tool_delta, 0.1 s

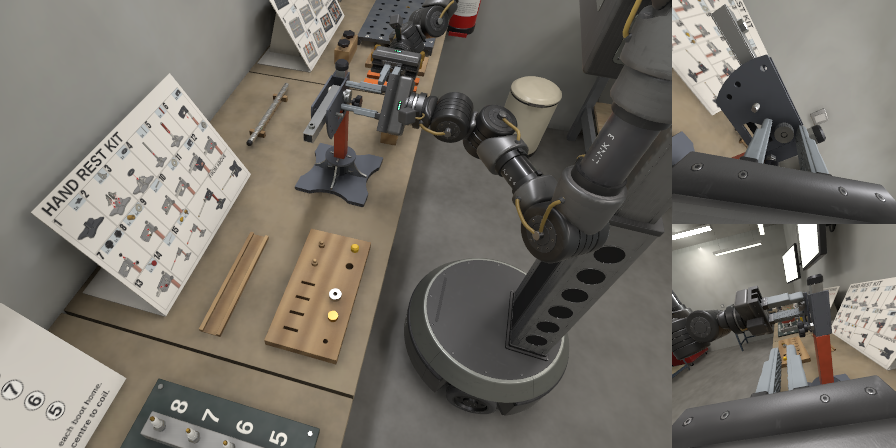R 119 545 875, -33 0 -94, -94 -1 33, 10. L 33 503 759, -94 0 33, 21 -78 59, 34. Base. Camera 771, 1 77 64, 100 -1 0

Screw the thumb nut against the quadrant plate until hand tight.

R500500500500500500501 L498500500500500445500 B500500500
